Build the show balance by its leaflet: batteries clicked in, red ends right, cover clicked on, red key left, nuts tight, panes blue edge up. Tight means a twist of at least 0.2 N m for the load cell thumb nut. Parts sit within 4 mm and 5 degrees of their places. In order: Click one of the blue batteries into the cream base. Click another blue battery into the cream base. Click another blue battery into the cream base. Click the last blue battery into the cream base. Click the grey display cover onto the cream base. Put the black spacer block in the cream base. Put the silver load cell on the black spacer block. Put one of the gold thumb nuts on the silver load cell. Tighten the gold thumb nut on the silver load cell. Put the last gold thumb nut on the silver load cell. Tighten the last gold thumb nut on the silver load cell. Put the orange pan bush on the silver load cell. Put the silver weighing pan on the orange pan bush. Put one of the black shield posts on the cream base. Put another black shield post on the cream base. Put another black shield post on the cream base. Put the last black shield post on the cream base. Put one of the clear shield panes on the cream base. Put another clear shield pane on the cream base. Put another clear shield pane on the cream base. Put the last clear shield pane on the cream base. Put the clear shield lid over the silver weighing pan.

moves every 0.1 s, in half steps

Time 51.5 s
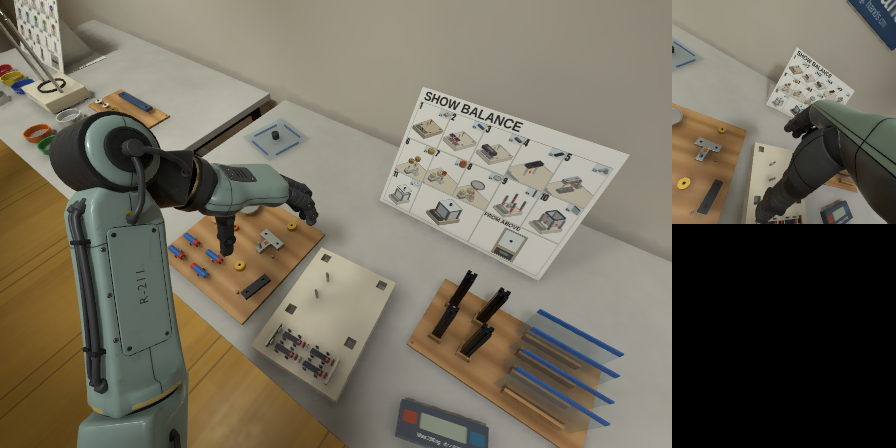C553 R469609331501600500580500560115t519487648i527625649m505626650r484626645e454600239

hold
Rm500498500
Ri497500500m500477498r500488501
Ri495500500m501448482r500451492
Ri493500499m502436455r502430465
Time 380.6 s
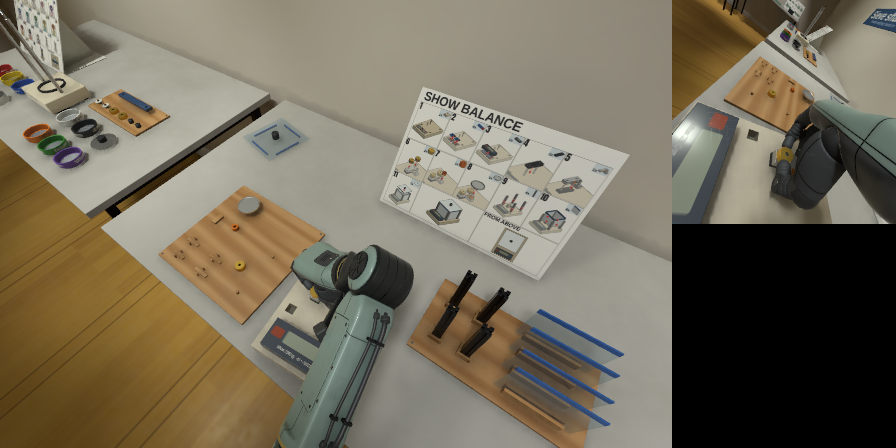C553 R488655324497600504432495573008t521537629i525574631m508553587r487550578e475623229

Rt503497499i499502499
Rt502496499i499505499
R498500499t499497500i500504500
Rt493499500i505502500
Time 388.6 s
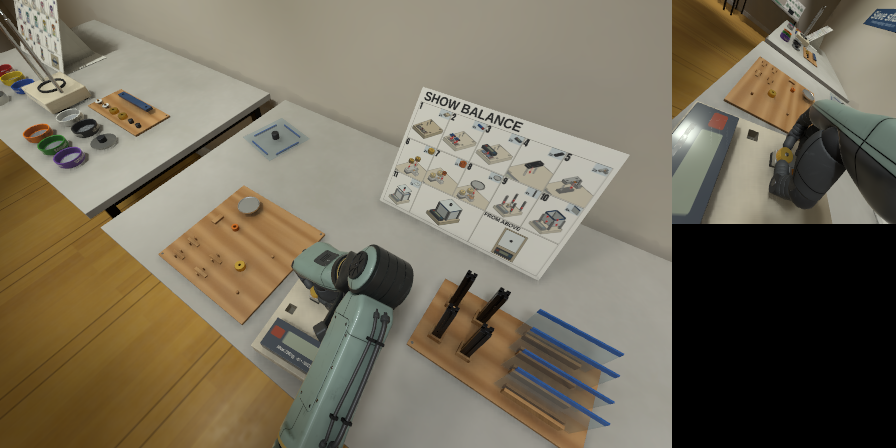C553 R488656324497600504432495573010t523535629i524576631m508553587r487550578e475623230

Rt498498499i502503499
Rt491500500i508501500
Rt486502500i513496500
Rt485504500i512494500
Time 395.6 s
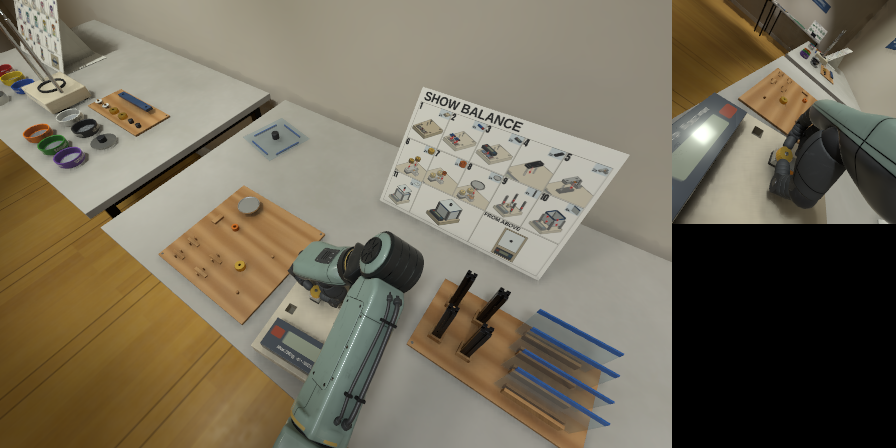C553 R488656324495600504418494558007t523537628i524574630m508552586r487548576e479620235

Rt502515494i503485493m500500496r500500497
Rt501515494m500500496r500500497
Ri502484492m500500496r500501497
Rm500500496r500501497
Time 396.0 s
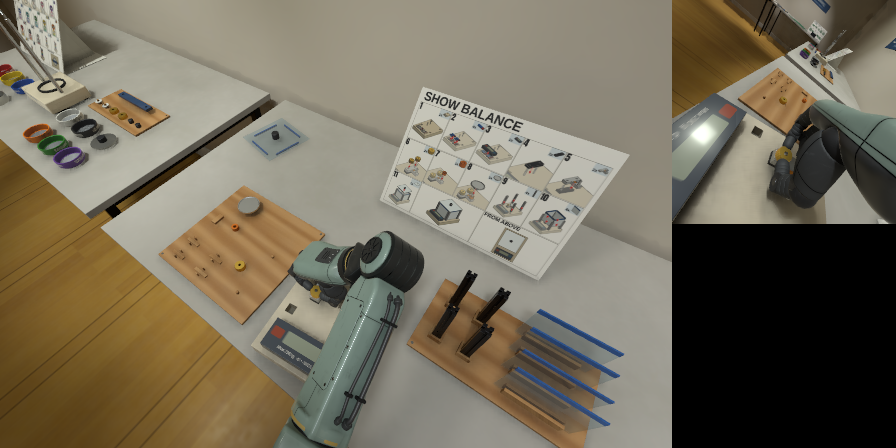C553 R488656324495600504419494558007t523537628i525574631m508552582r487548573e479620235

hold
Rm500501497r500501497
hold
hold
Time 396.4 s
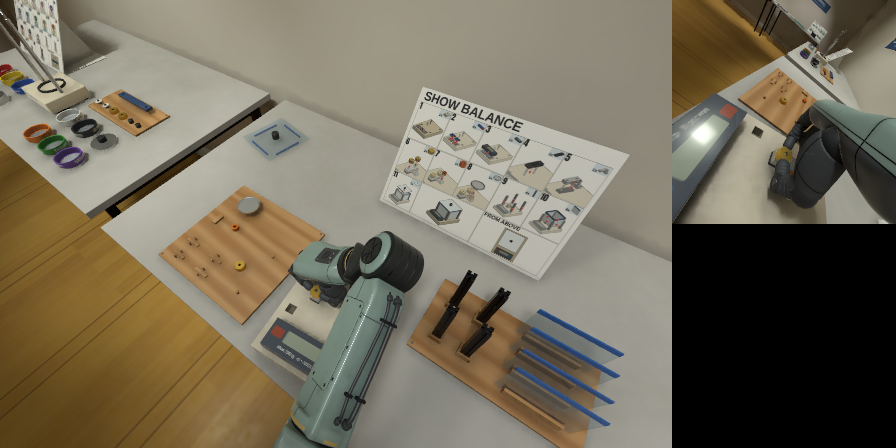C553 R488656324495600504418494558008t522537628i524574631m508553577r487550569e479620235

R500500500500504500500m500501498r500502499
R500502500500506500500
R500502500500508500500
R500500500500508500500
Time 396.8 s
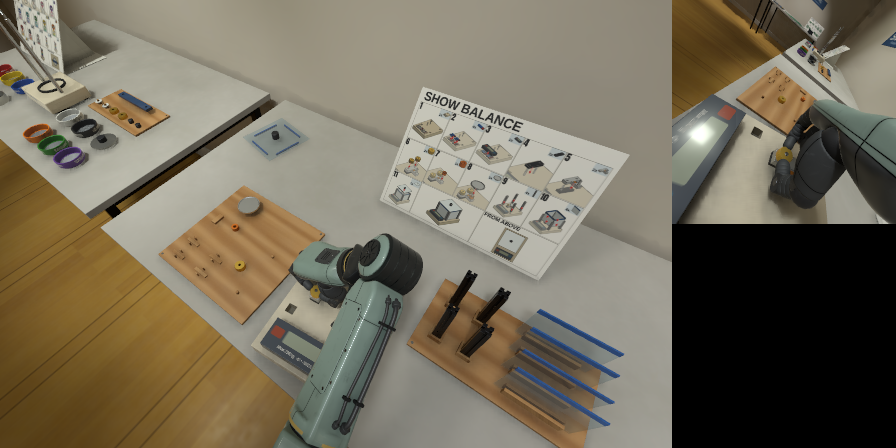C553 R488656324496600504421494561008t522537628i524574631m508554575r487552568e478621234

R500500500500508500500
R502502501500510500500
R502502501500510500500
R500502500500508500500
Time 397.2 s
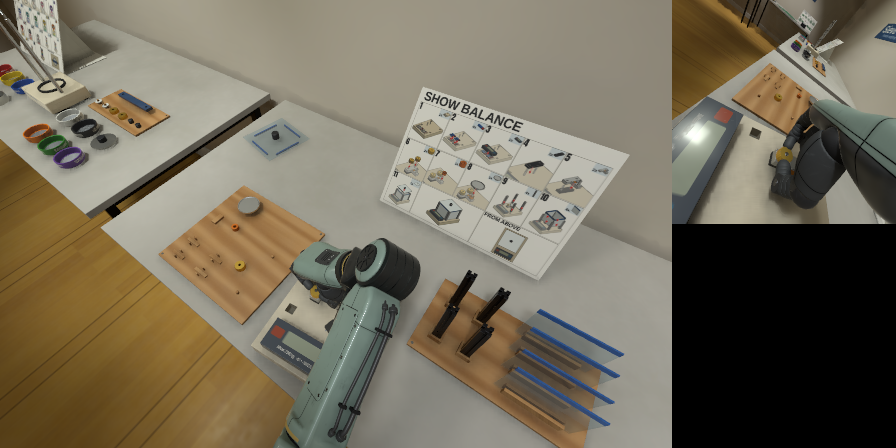C553 R488656324496600504425494566008t521537628i524574631m508554575r487552568e477621232

R500502500500508500500
R502502501502508501500
R502500501502510501500
R502500501500510500500
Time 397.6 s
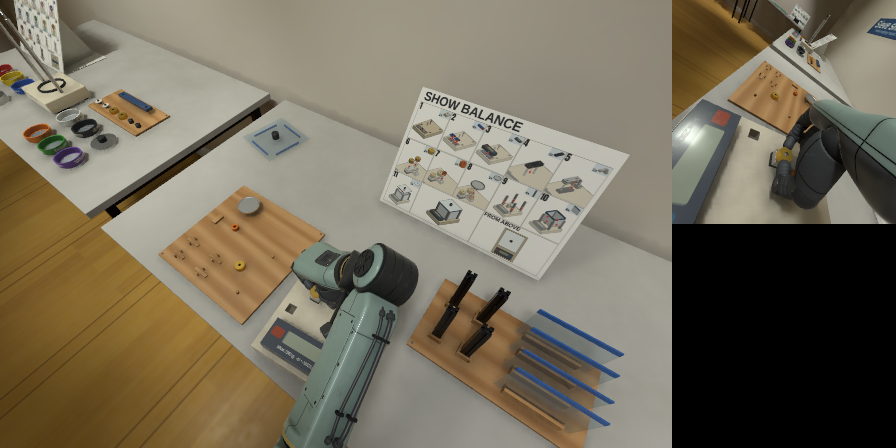C553 R488656324496600505429493570008t520537628i524574631m508554575r487552568e476622230

Rt505515493r500500499
R502502501500504500500
R502502501500504500500
R502500501500504500500
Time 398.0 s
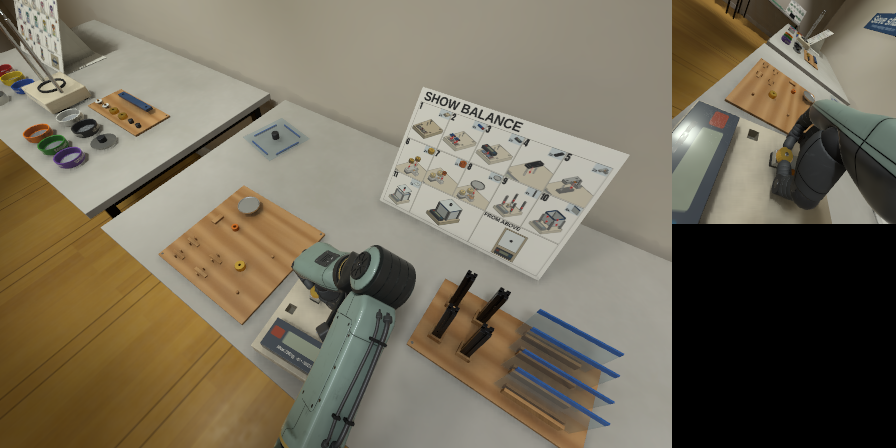C553 R488656324496600505431494572008t520537628i524574631m508554575r487552567e476622230

R502500501500504500500
R502500501502504501500
R500500500501504503500
R500500500499504502500
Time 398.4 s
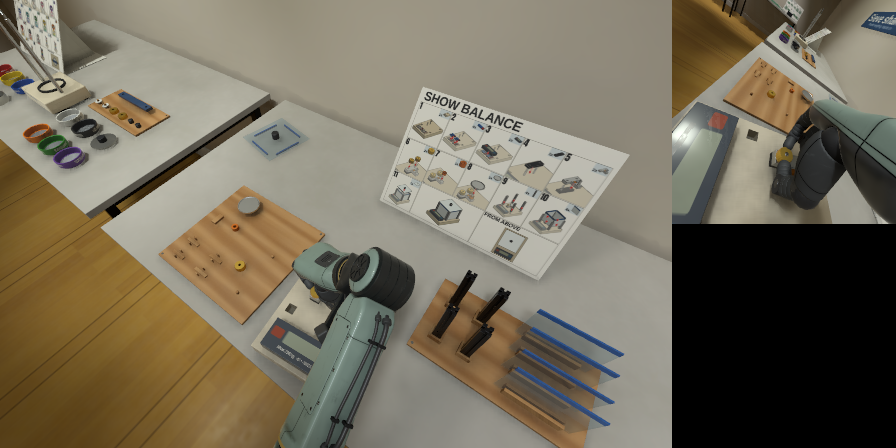C553 R488656324496600505432494573008t520537628i524574631m508554575r487552567e476623229

R500500500500504500500
R500500500500504500500
R500500500500504500500
R502500501500506500500t507515493i503485492
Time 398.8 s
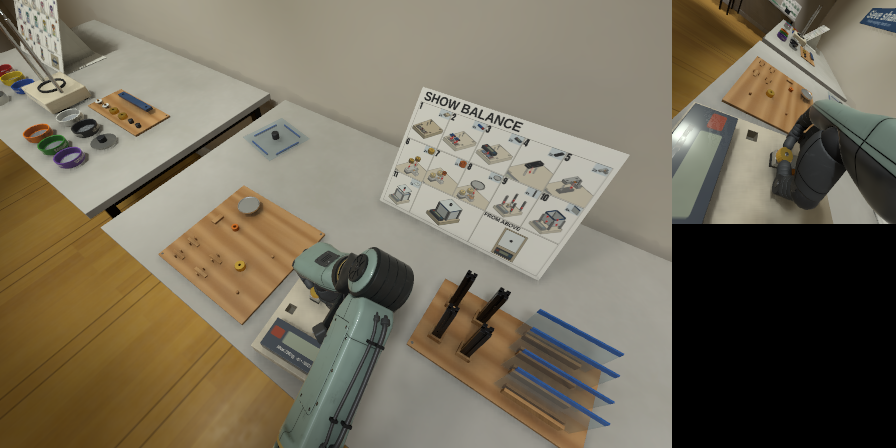C553 R488656324496600505434494575008t520537628i524574631m508554575r487552567e475623229

R502500501502508501500
R501500498502508501500
R501502498500508500500
R499502497500510500500
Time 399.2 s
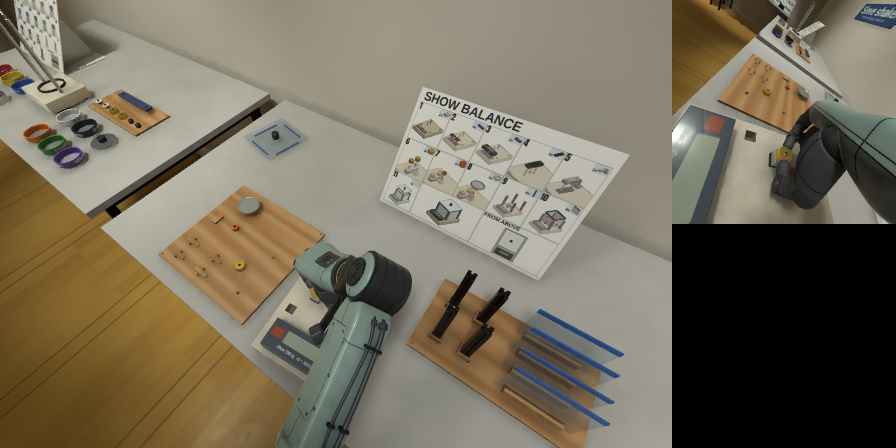C553 R489656324497600505438494578008t520537628i524574630m508554575r487552567e475623228

R499500497499510502500
R499500497499510502500
R498500499502510501500
R499500497502510501500
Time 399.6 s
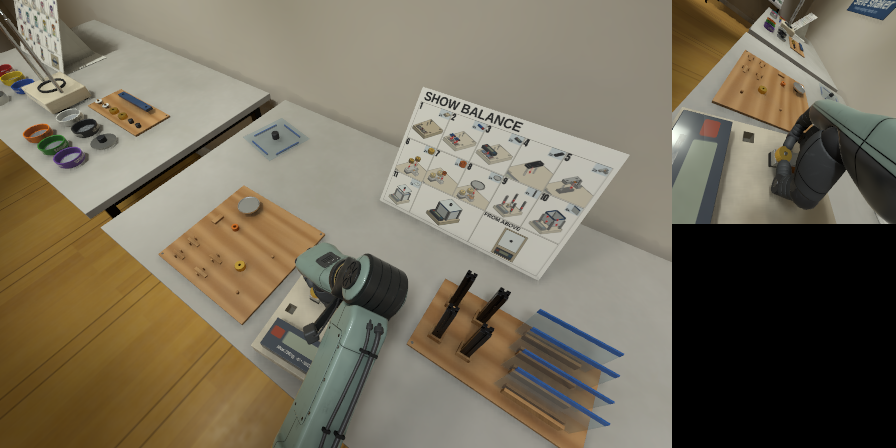C553 R489656324497600505443494582008t520537628i524574630m508554575r487552567e474624226

R498500496500508500500
R498500496500508500500
R498500496502510501500
R498500496502508501500
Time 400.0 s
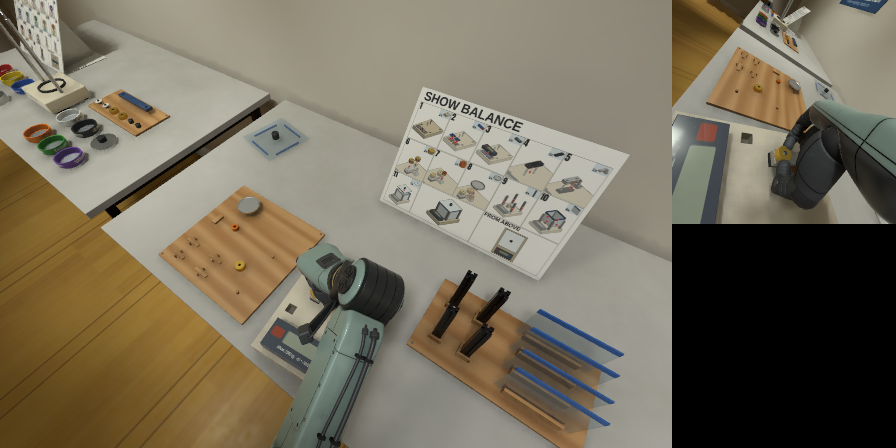C553 R489656324497600506449494586008t520537628i524574630m508554575r487552567e473625224

R497500498500504500500
hold
hold
R495500497502506501500t507515493i502486493
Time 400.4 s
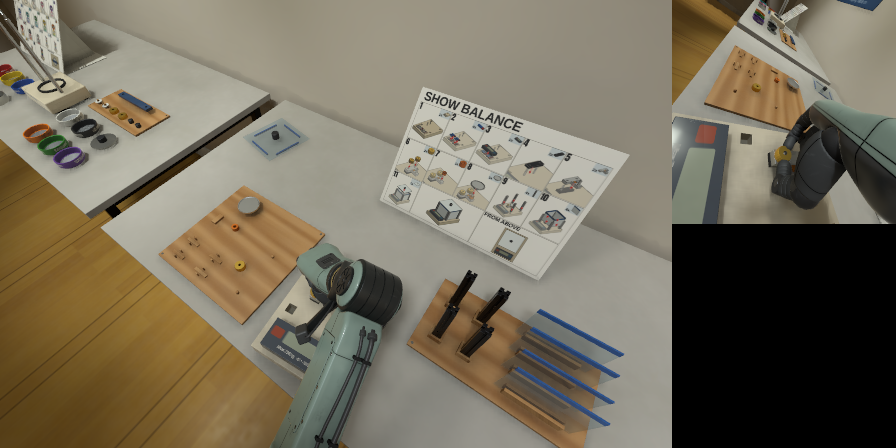C553 R489656324497600505450494586008t520537628i524573630m508554575r487552567e472625224

R495500497502508501500
R495500497500508500500
R493500496500510500500
R493500496500510500500
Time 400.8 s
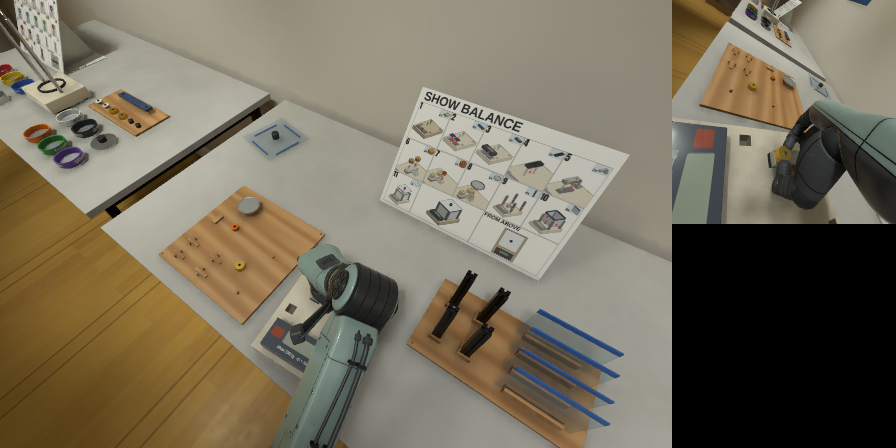C553 R489656324498600506454494589008t520537628i524573630m508554575r487552567e471625223

R493500496500510500500
R493500496500508500500
R493500496500508500500t508516493
R493500496500510500500
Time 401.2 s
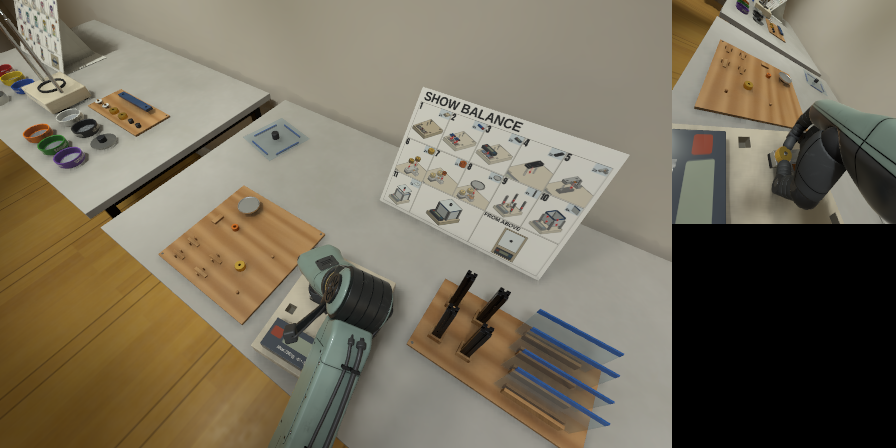C553 R489656324498600506460494591008t520537628i524574630m508554575r487552567e470626221

R493500496500510500500
R493502496502508501500
R493502496502508501500
R495502497500510500500
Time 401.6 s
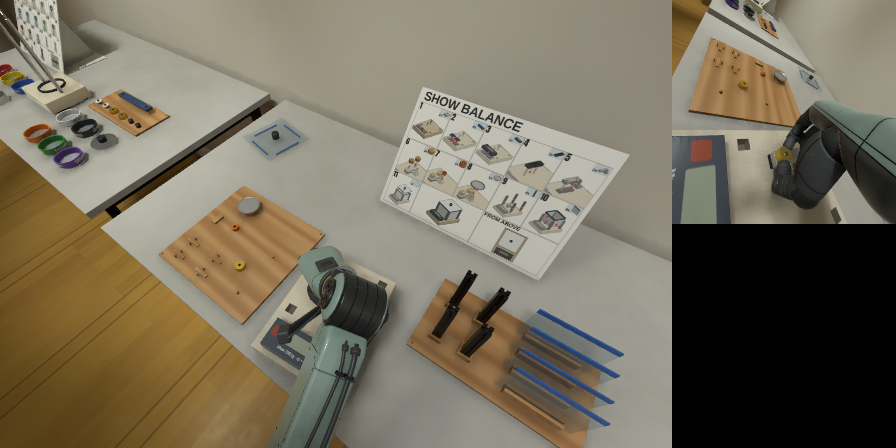C553 R489656324498600507467493594008t520537628i524574630m508554575r487552567e469626219

R495502497498510499500
R495500497500508500500
R495500497500508500500
R495500497500506500500
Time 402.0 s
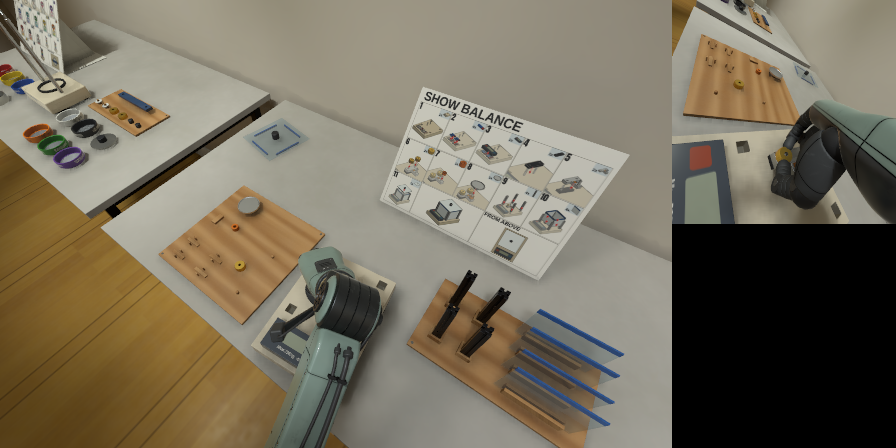C553 R489656324499600506472493596008t521537628i524574630m508554575r487552567e468627218

hold
hold
Rt509516493i503486493
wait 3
R495502497500504500500
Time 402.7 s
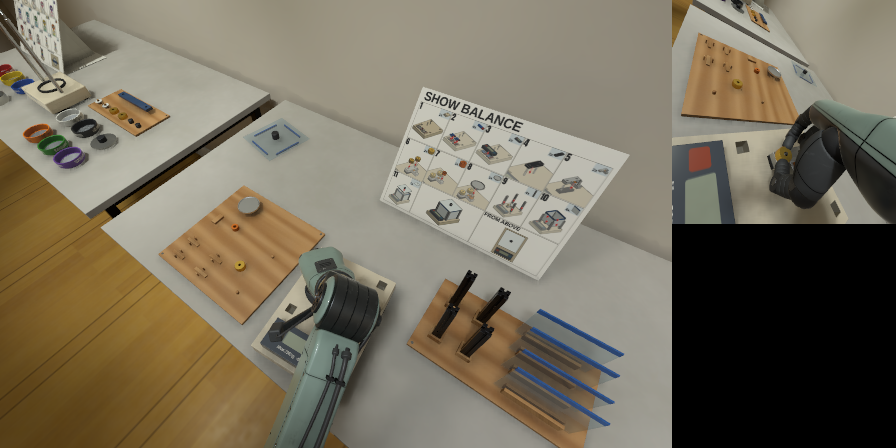C553 R489655324499600507474493596008t523537628i525574631m508554575r487552567e468627218

R495502497500506500500
R495502497500508500500
R495502497500508500500
R495502497498508499500
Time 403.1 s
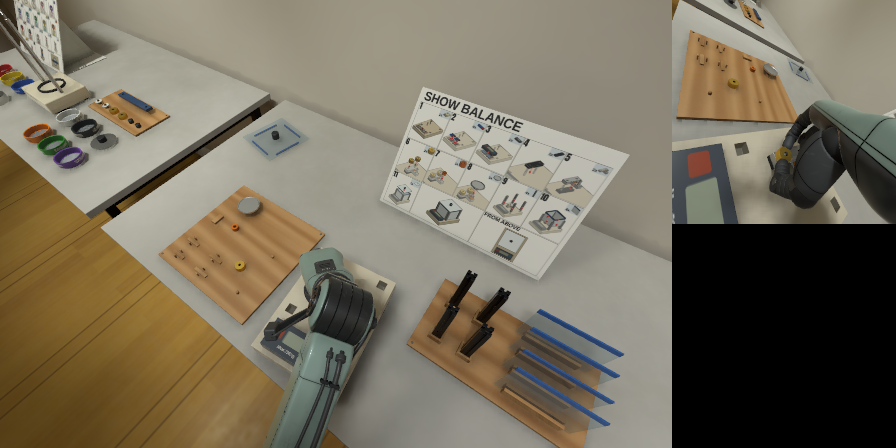C553 R489655323499600507479493597008t523537628i525574631m508554575r487552567e467627217

R495502497497508501500
R495502497499508502500
R495502497500508500500
hold
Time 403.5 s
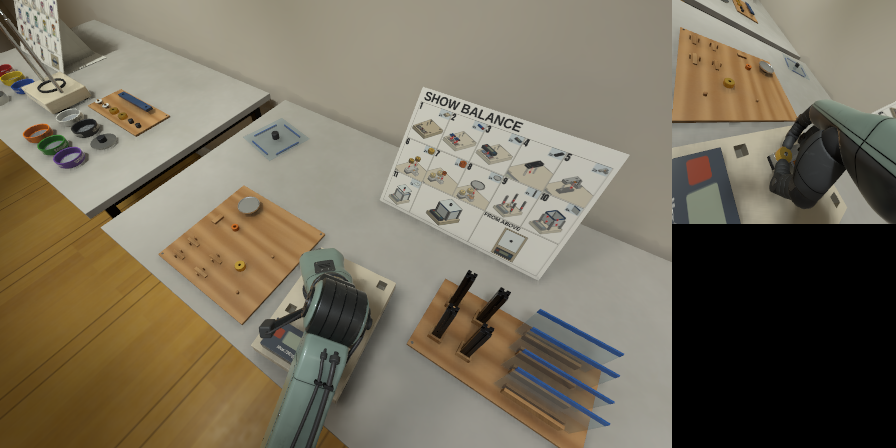C553 R489655323499600507483493598008t523537628i525574631m508554575r487552567e467627216

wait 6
R500500500500500500500
hold
R498500499
hold
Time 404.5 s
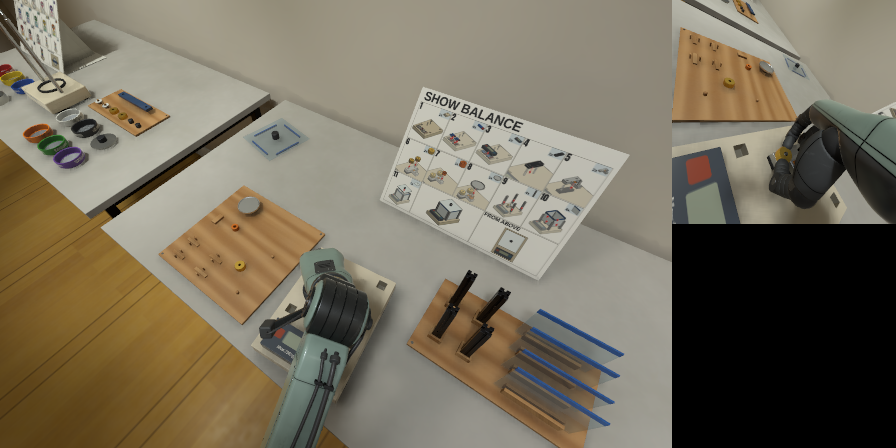C553 R489655323499600507483493598008t523537628i525574631m508554575r487552567e467627216

R500500500500500500500
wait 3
Rt505511495i501490495
Rt501503499i500497499
Rt500499500i500501500
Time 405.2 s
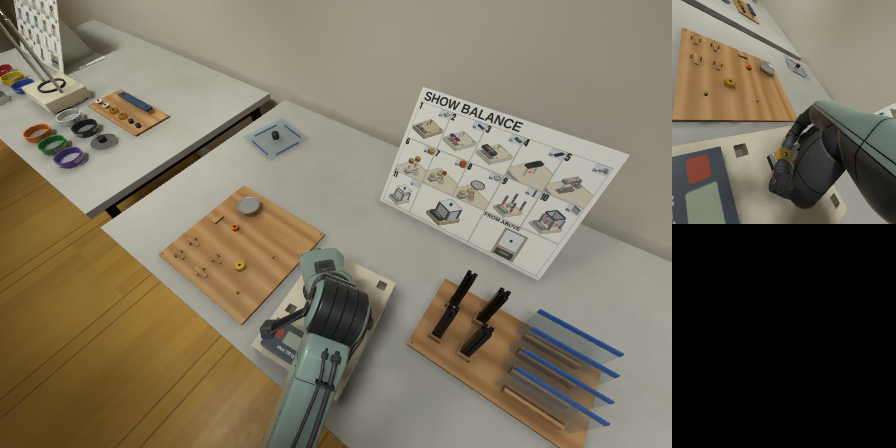C553 R489655323499600507482493598009t523536629i525574631m508554575r487552567e467627216

hold
Rt501499500i500501500
Rt501499500
Rt501496501i500503500
Rt500494500i499506499m500499505r500498504
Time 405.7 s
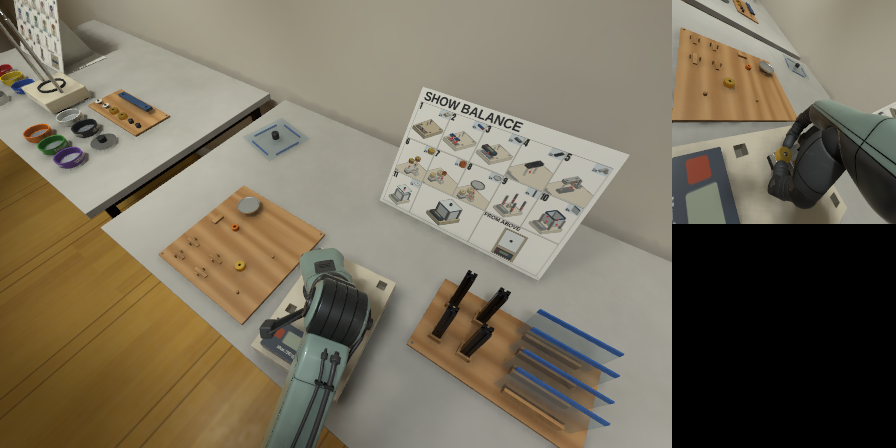C553 R489655323499600507483493598012t524534629i525576631m508554575r487552567e467627216

Rt499495500i498506499m500499507r500498506
Ri499503500m500500507r500499506
Rt499501500i499500500m500500507r500499507
Rt500502500m500500506r500499506
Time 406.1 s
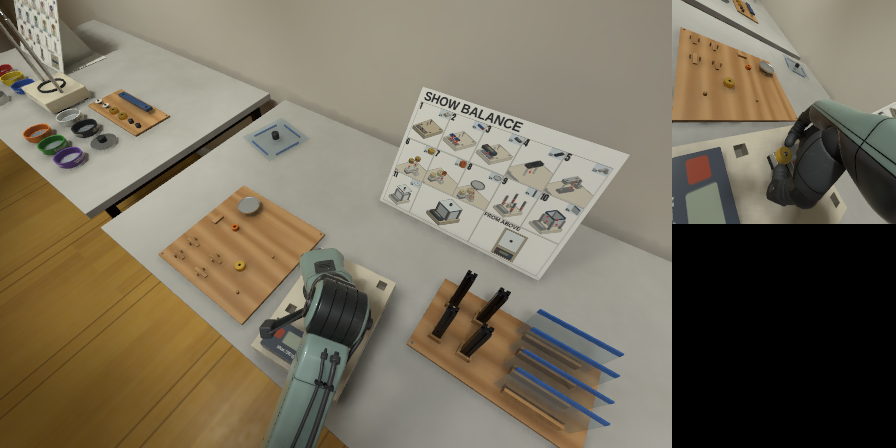C553 R489656323499600507483493598018t523530629i523581630m508553585r487549576e467627216

Rt500502500m500499505r500499505
Rm500500503
Rm500500502
Rr500500501
R497500498500496500500
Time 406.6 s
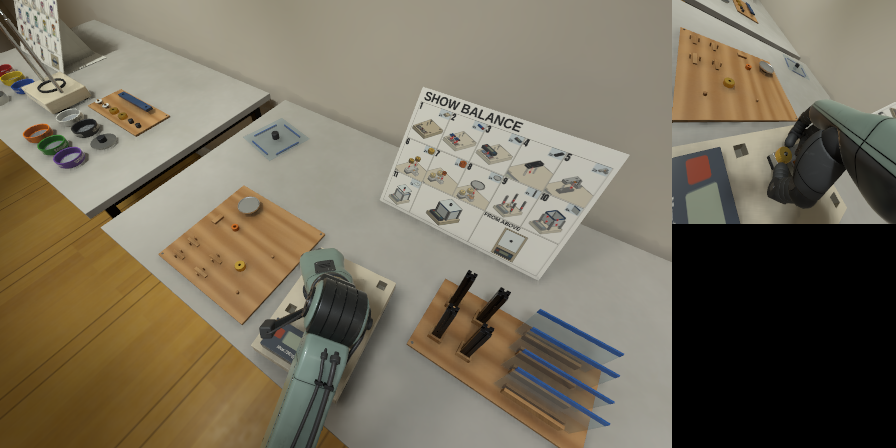C553 R489656323499600507483493598017t523531629i523581630m508553589r487549579e467627216

R495502497500490500500
R497502498500484500500
R499500502500480500500
R499498502500474500500
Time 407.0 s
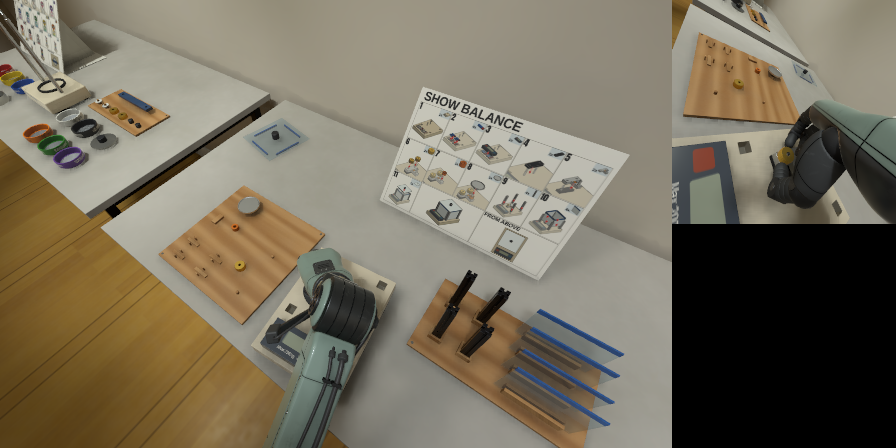C553 R488656323499600507474493596017t523531629i523581630m508553589r487549580e468627218

R498500499499468502500
R500500500500466500500
R499500502500466500500
R499500502499466502500
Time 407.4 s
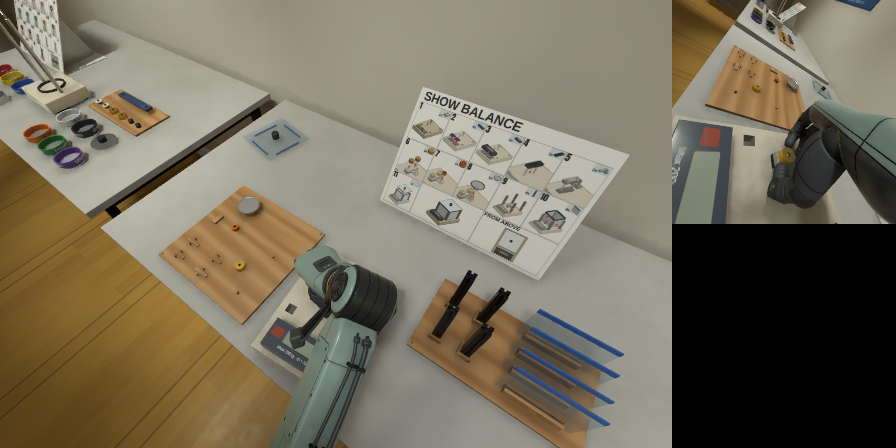C553 R488656323498600506448493585017t523531629i523581630m508553589r487549580e472625223

R500500500499466502500
R500500500500466500500
R500500500500468500500
R499500502500472500500
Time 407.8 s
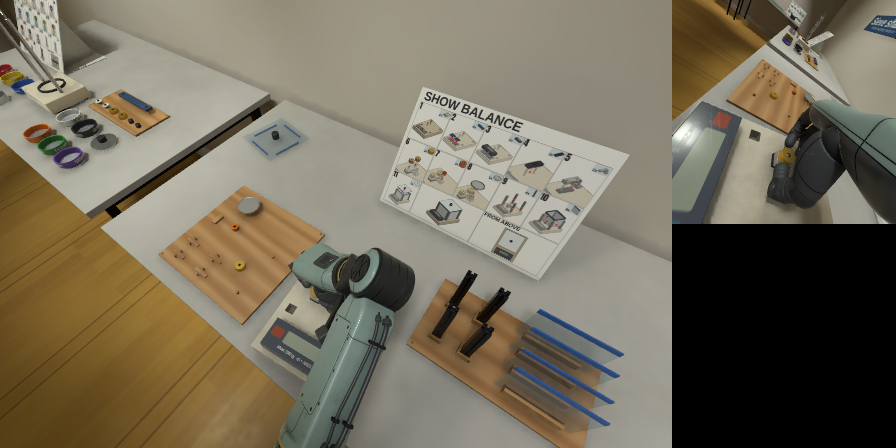C553 R488656323496600506430493571017t523531629i523581630m508553589r487549580e476622230

R499500502500478500500
R499500502497482501500
R500500500497488501500
R500500500500494500500
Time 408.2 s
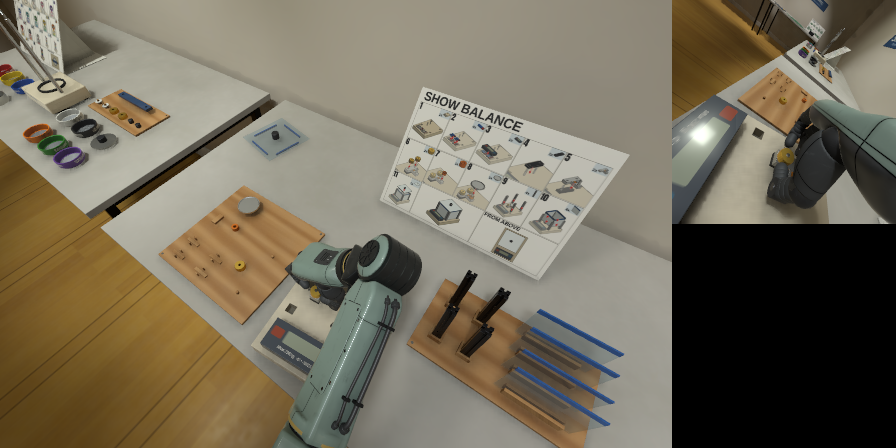C553 R488656324495600504419494558017t523531629i523581630m508553589r487549580e478620234

hold
hold
hold
Rt500504500i501496500
Rt500505500i501495500
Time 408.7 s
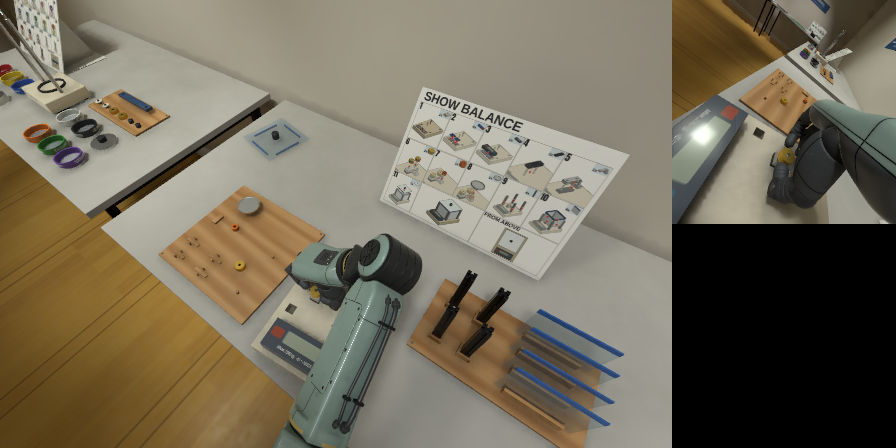C553 R488656324495600504419494558016t523532629i523580630m508553589r487549580e478620234

hold
Rt499498499i500495500
Ri500495500
Ri500495500
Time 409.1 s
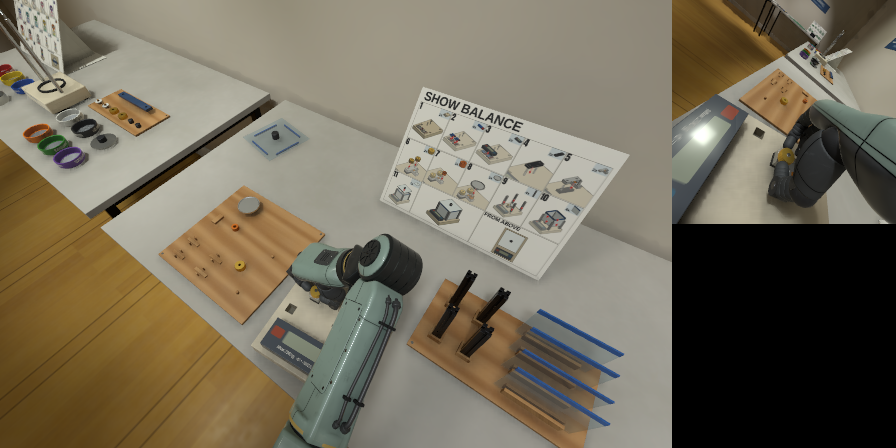C553 R488656324495600504419494558012t522533628i524575631m508553589r487549580e478620234

Rt501504499i501497498m500500499r500500499
Rt502511497i502491495m500500496r500500497
Rt502517493i503486491r500500496
Rt502517493i503485491m500500496
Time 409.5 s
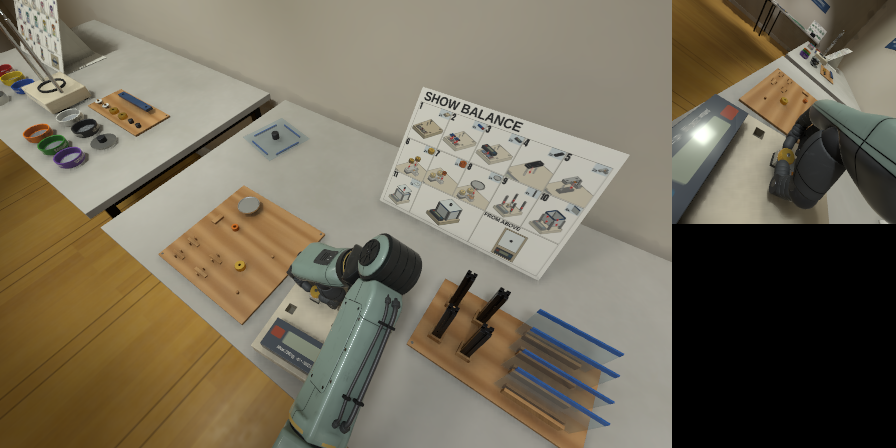C553 R488656324495600504419494558008t523536628i524573630m508553586r487549577e478620234

Rt501518493i503482491m500500496r500500497
Rm500500496r500500497
Rt502518492m500500496r500500497
Ri504482490m500500496r500501497
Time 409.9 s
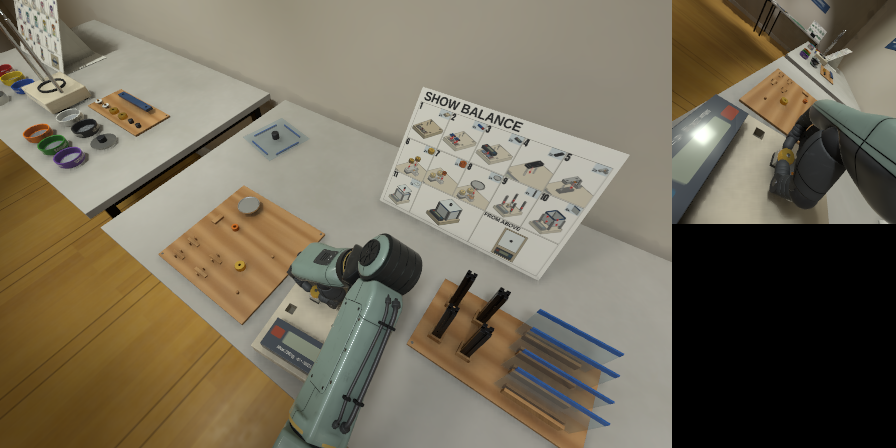C553 R488656324495600504419494558008t522536629i524573631m508553581r487549573e478620234

Rr500501497
Rm500500497r500501497
hold
R498500499500502500500m500501497r500501497
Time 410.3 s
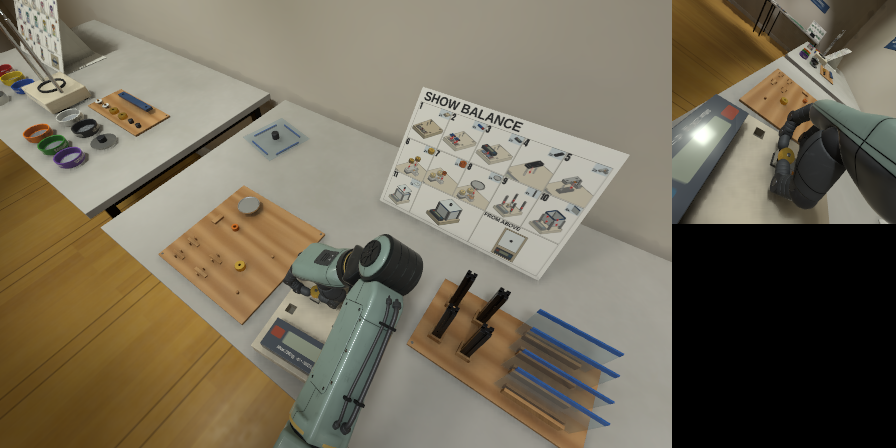C553 R488656323495600504419493558006t522537628i532570631m508553577r487550570e478620234

R499500502500508500500
R499500502500510500500
R499500502501510498500
R499500502501510498500t505517492i495484490r500501500
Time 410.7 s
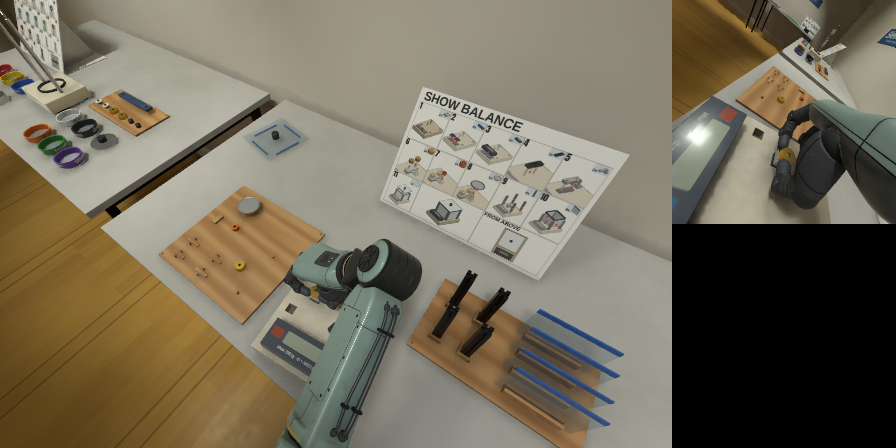C553 R488656323495600505423493563006t521537628i532571631m508554575r487551568e477621232

R499500502498510499500
R500500504498510499500
R500500504500512500500
R500500504502510501500t507517491i495483489
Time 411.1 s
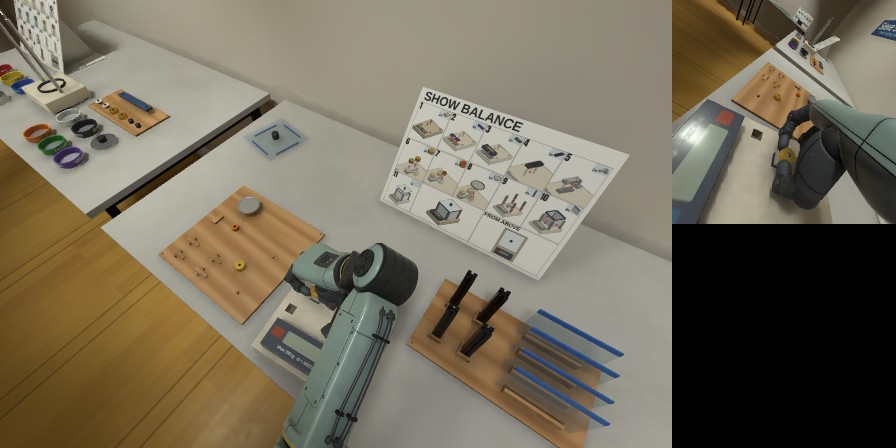C553 R488656323496600504427494568006t520537628i532571631m508554575r487552568e476622230

R500500504500508500500
hold
R499500502500500500500t509517491
hold
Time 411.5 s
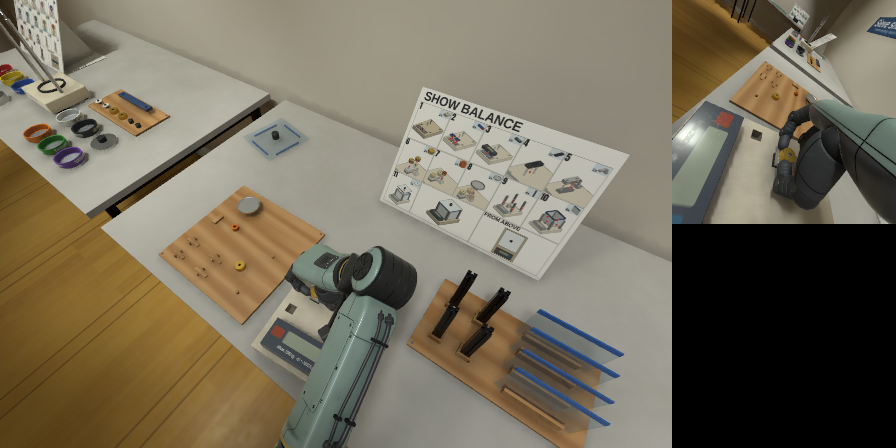C553 R488656323495600505428493569006t519538628i532571631m508554575r487552568e476622230

hold
Rt510518491i496482488
hold
R500500500500500500500
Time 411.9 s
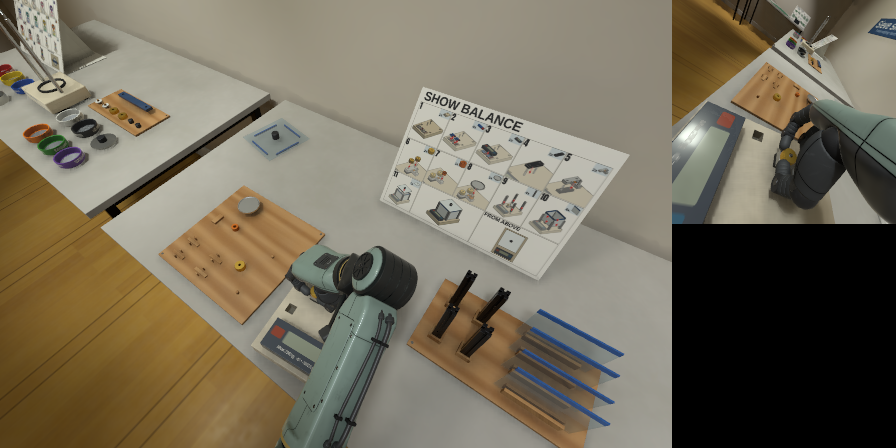C553 R487656322495600504428493569007t522537629i529572631m508554575r487552568e476622230

Rt508518490i499483489
hold
hold
R504500505
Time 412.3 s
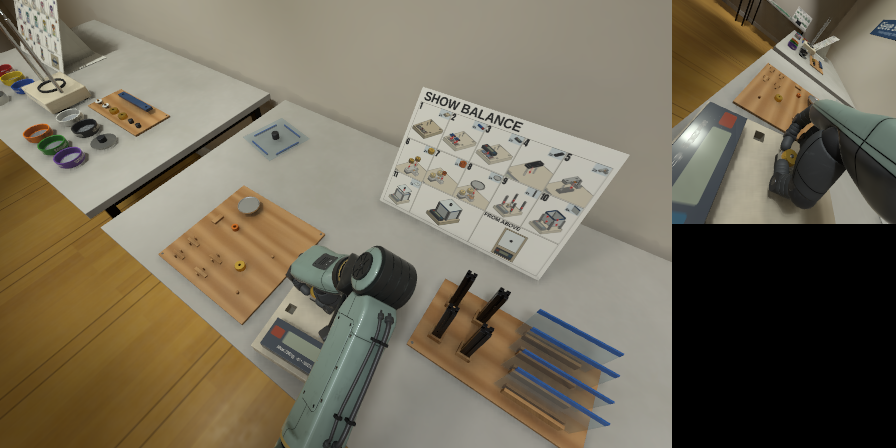C553 R487656322495600504427494568007t524537629i527572631m508554575r487552568e476622230

Rt504511495i500490494
Rt500501500i500499500
Rt500499500i500501500
hold
Rt500499500i500501500
Rt500498500i500501500
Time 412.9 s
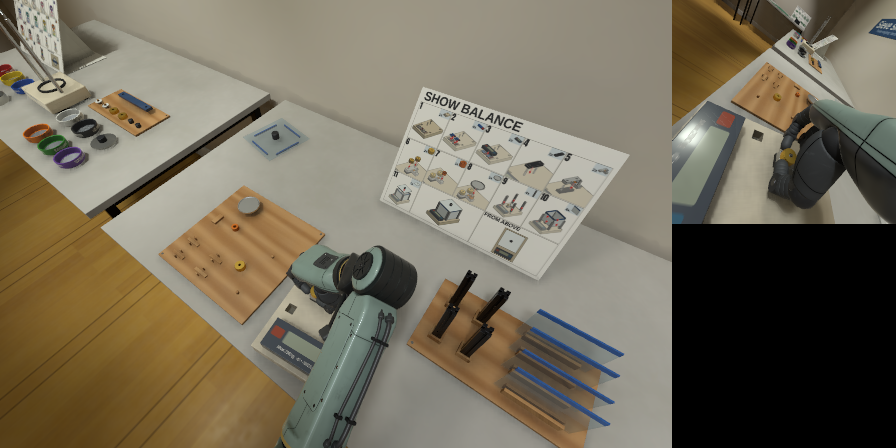C553 R487656323495600504428493569009t524536629i527573631m508554575r487552568e476622230

Rt500495500i500505500
Rt499494500i499510499m500499506r500498505
Rt499497500i497510499m500499507r500499506
Ri497504499m500500507r500499506
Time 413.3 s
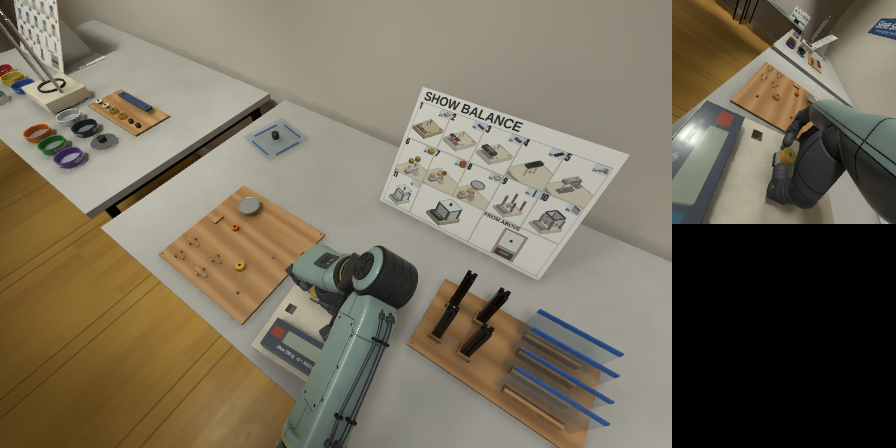C553 R488656323495600504428493569019t523530629i526582631m508553580r487550572e476622230

Rt499501500i497499500m500500507r500499506
Rm500500507r500499505
Rr500499505
hold
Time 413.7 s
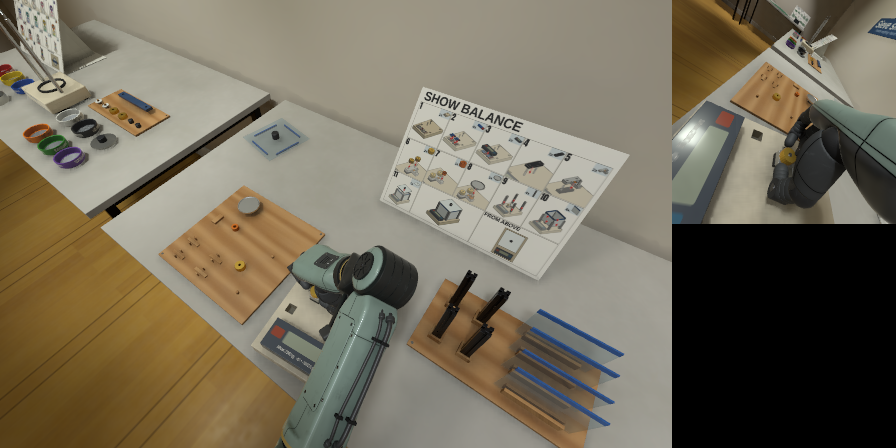C553 R488656323495600504428493569017t522531629i523582631m508553589r487549578e476622230

hold
R501500503
R502500504500498500500
R502498504501496498500
